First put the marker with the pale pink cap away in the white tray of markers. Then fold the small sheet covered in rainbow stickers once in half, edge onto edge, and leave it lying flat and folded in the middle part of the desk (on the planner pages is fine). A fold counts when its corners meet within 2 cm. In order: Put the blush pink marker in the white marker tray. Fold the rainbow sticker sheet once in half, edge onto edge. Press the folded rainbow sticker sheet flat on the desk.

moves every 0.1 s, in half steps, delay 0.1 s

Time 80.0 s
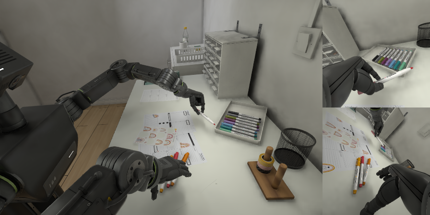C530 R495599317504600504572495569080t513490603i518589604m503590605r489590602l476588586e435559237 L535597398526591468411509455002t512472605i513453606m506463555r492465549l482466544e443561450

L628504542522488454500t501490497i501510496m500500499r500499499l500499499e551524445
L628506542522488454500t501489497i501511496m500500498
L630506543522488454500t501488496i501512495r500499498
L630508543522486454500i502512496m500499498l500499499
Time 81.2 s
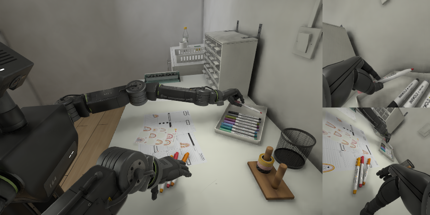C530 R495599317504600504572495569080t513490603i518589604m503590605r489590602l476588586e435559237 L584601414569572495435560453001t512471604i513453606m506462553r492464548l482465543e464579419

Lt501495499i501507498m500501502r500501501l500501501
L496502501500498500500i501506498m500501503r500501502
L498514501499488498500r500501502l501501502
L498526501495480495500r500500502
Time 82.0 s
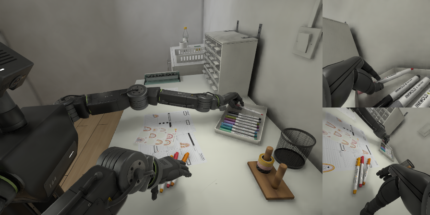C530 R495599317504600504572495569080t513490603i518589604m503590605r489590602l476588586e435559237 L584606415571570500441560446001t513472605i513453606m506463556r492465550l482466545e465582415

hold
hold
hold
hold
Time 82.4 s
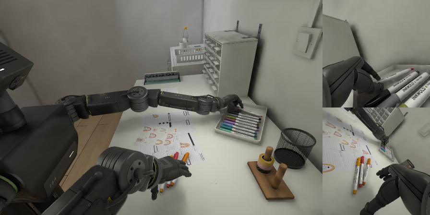C530 R495599317504600504572495569080t513490603i518589604m503590605r489590602l476588586e435559237 L584609415571570501442560445001t513472605i513453606m506463556r492465550l482466545e465584414

hold
hold
L494498499
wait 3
L496498501
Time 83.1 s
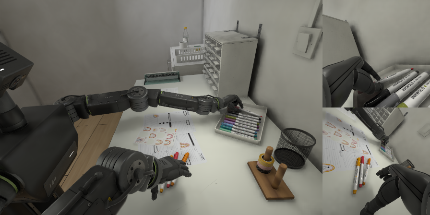C530 R495599317504600504572495569080t513490603i518589604m503590605r489590602l476588586e435559237 L584609415571570501442560445001t513472605i513453606m506463556r492465550l482466545e465584414

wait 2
Lt501495499i501505499m500500501
Lt500498500i500502500
Lt500501500i500499500m500500499
Lt500502500m500500499
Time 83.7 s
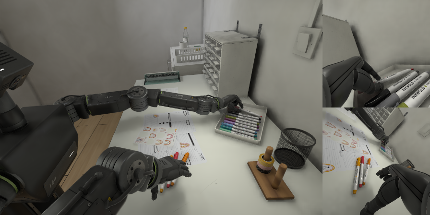C530 R495599317504600504572495569080t513490603i518589604m503590605r489590602l476588586e435559237 L584609415571570501442560445002t513472605i513452606m506463556r492465550l482466545e465583415

Lt500503499i500498499
Lt500503500i500498500
Lt500507500i499493500m500500501r500500501l500500501
Lt500508500i499493500m500501503r500501502l500501502
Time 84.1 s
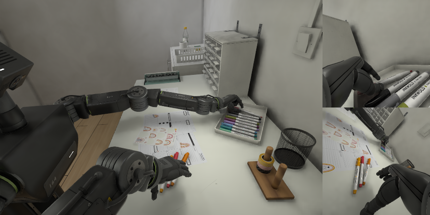C530 R495599317504600504572495569080t513490603i518589604m503590605r489590602l476588586e435559237 L584608415571570501442560445004t513474604i513451606m506463556r492465550l482466545e465583415

Lt500508500r500502503l500501503
Lt500508500m500501503l500501503
Lt499507501m499501503r500501502
Lt499507501m499500502r500500502
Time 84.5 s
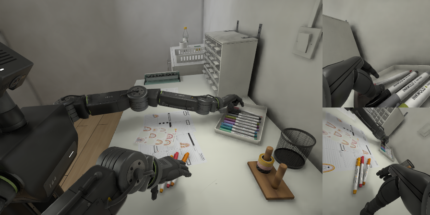C530 R495599317504600504572495569080t513490603i518589604m503590605r489590602l476588586e435559237 L584608415571570501442560445010t514477604i513444606m506464559r492467553l482467548e465583415

Lm500500502l500500501
Lt498507501
Lm500499502
Lt498508501
hold
Lt498508502
R498494501 L498496500t497508502e500494490
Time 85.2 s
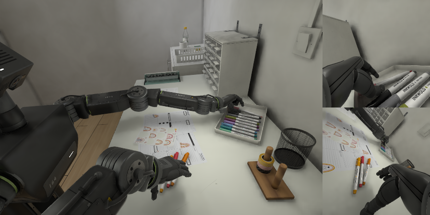C530 R495599317504600504572495569080t513490603i518589604m503590605r489590602l476588586e435560237 L584608415571570501442560445012t513478604i513444606m505463562r492467555l482467550e465583415

R498488501 L498490500e500486490
R500478502e502480500 L498480500e502478492
R500468500e502472500 L496470501t498507501e501470496
R498456500e502460500 L496456501e501460496
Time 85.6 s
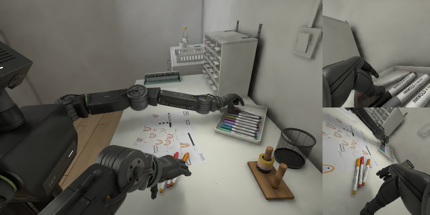C530 R495598318504600504572495569080t513490603i518589604m503590605r489590602l476588586e435558237 L584607415571570501442560445015t512481605i513444606m505463562r492467555l482467550e465581414

R498446500e502450500 L496444501t501496499e501450496
R498438501e501444502 L496436501t502493499e501444496
R498434501e501444502 L496434501t502492499e500444498
R498438501e501446502 L496438501e501446496
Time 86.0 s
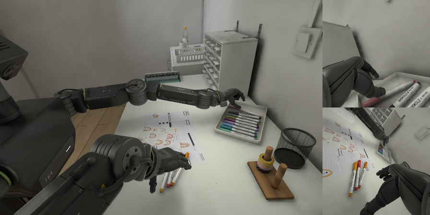C530 R495590317504600504572495569080t513490603i518589604m503590605r489590602l476588586e435551237 L584600415571570501442560445016t512482605i513444606m505463562r492467555l482467550e465574414

R498442500e502448500 L496442501e501450496
R498442500e502446500 L496440499e501448496
R498444500e502446500 L496442499e501448494
R498442500e501444502 L496442499e501448494
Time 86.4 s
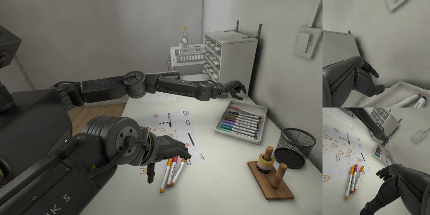C530 R495581318504600504572495569080t513490603i518589604m503590605r489590602l476588586e435543237 L584590415571570501442560445011t513477605i513444606m505463562r492467555l482467550e465565415

R498448501e504448501 L496448501e501452494
R498442501e503444503 L496442501e501448494
R498442501e504444501 L496442501e501446494
R498438500e502440500 L496438501e501444494
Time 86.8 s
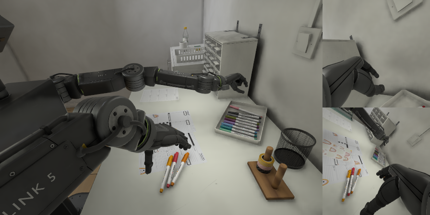C530 R495572318504600504572495569080t513490603i518589604m503590605r489590602l476588586e435534237 L584582415571570501442560445011t513477605i513444606m505463562r492467555l482467550e465557415

R498436500e502440500 L496436499e501442494
R498438500e501440502 L496438499e501444494
R498442501e503444503 L496440499e501446494
R498444501e503446503 L496442501e501448494
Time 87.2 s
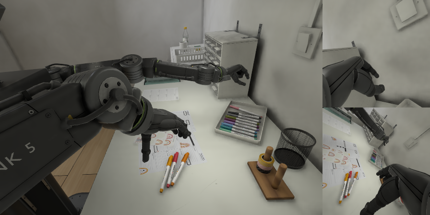C530 R495563317504600504572495569080t513490603i518589604m503590605r489590602l476588586e435524237 L584572415571570501442560445011t513477605i513444606m505463562r492467555l482467550e465547415

R498444501e504446501 L496444501e501448494
R498442500e504444501 L496440501e501446494
R498438500e502440500 L494438500e501442494
R498436500e501438502 L494436500e501442494
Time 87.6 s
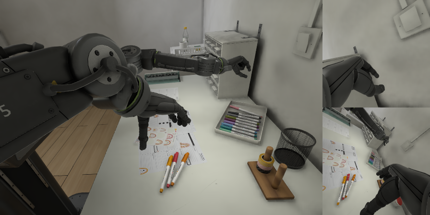C530 R495554318504600504572495569080t513490603i518589604m503590605r489590602l476588586e435516237 L584563415571570501442560445011t513477605i513444606m505463562r492467555l482467550e465538415

R498440501e501442502 L494438500e501444494
R498446501e503448503 L496446501e502452492
R498448501e504448501 L496446501e502452492
R498442500e504444501 L496442499e502448492
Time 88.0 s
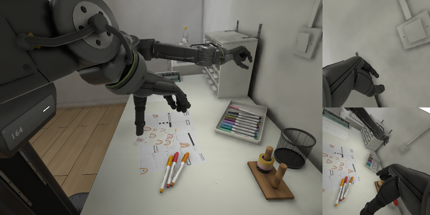C530 R495545318504600504572495569080t513490603i518589604m503590605r489590602l476588586e435507237 L584554415571570501442560445011t513477605i513444606m505463562r492467555l482467550e465529415

R498438500e502440500 L496438499e501444494
R498436500e501440502 L494436500e501442494
R498444501e503446503 L494444500e501448494
R498446501e503448503 L496446501e501450494
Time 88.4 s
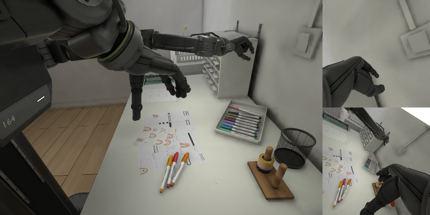C530 R495536317504600504572495569080t513490603i518589604m503590605r489590602l476588586e435498237 L584545415571570501442560445011t513477605i513444606m505463562r492467555l482467550e465520415

R498448501e504450501 L496448501e502454492
R498444500e504446501 L496444501e502450492
R498442500e502442500 L494442500e502446492
R496446499e502442500 L494444500e502446492
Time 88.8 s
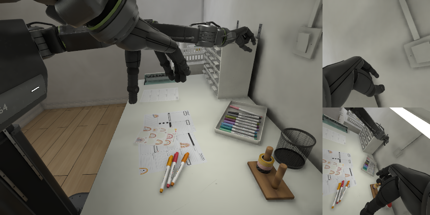C530 R495528318504600504572495569080t513490603i518589604m503590605r489590602l476588586e435489237 L584537415571570501442560445011t513477605i513444606m505463562r492467555l482467550e465512415

R496454501e504448501 L494452500e502454490
R498464501e504460501 L496464501e502466490
R498476501e503472503 L496474499e503478488
hold
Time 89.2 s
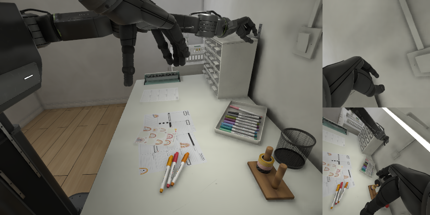C530 R495520317504600504572495569080t513490603i518589604m503590605r489590602l476588586e435481237 L584530415571570501442560445011t513477605i513444606m505463562r492467555l482467550e465504415

hold
R498494501 L494494500
hold
hold
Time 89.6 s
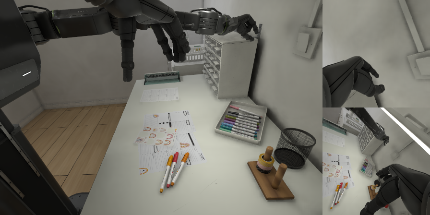C530 R495519317504600504572495569080t513490603i518589604m503590605r489590602l476588586e435479237 L584528415571570501442560445011t513477605i513444606m505463562r492467555l482467550e465502414

hold
hold
Lt505498500i500496500m500500501
Lt526486496i499482500m499500514r500501506l500500501
Lt540470486i502456491m498474539r498490531l499499516
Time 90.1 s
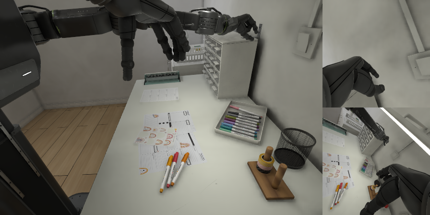C530 R495519318504600504572495569080t513490603i518589604m503590605r489590602l476588586e435479237 L584528415571570501442560445011t513477605i513443606m505463563r492467555l482467550e465502415

Lt538456472i507446480m497429536r495453545l493478536
Lt516451463i507456478m499412511r494417524l485442529
Lt497461468i508477484m500433489r495423501l486434509
Lt489476480i505490491l488452491
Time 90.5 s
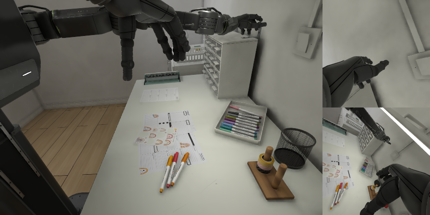C530 R495519318504600504572495569080t513490603i518589604m503590605r489590602l476588586e435479237 L584528415571570501442560445027t559437581i517390591m502404606r487428601l478448585e465502415

Lt491490492i503496495m501491492r500486490l497481489
Lt495496498m500495494r500493493l500494494
Rt506503501i500503499m500501500 Ll500497496
Rt531522501i501508497m500508499r500503499 Li500499500
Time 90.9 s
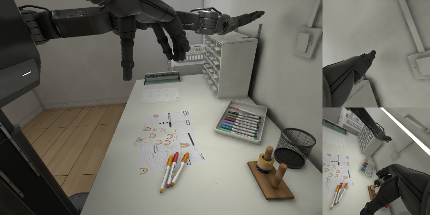C530 R495519318504600504572495569080t513490603i518589604m503590605r489590602l476588586e435479237 L584528415571570501442560445024t548413562i522380582m504373588r485381585l467401577e465502415

Rt549548489i503521488m500521494r499510496l498504498 Lt499500501i500500501m500499499
Rt544570472i504527481m500528489r497524487l495508494 Li500500501
Rt512577460i504524481m500526486r496527483l492513488
Rt490556468i502514486m500519486r497519486l492512488 Lt501500500
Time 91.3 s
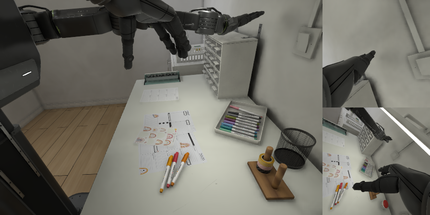C530 R495519318504600504572495569065t560529596i520607595m503609601r489600598l475590584e435479237 L584528415571570501442560445025t547413562i522380582m503371585r485378582l467399575e465502415

Rt482530482i501505494r498510491l494511489
Rt488510496m500506494r499504495l497505494 Li500500499
Rt492504499i500500499
R497510505500496500500i500500499l499502497 L477508500501506502500i500500499
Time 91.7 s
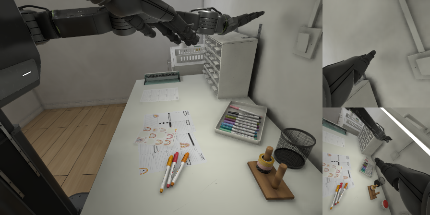C530 R495519318504600504572495569025t551585564i522618584m503627587r485621583l467602574e435479237 L584528415571570501442560445025t548413562i522380582m503371585r485378582l467399575e465502415

R497524514500490500500t497502499l499502497 L449524500504516507500t499500500l500498497
R497540522500484500500i500501499l499502497 L420538499507526512500
R498552532500478500500i501504495 L391552498509534515500
R499564539500474498500 L370562494510542519500e428484639
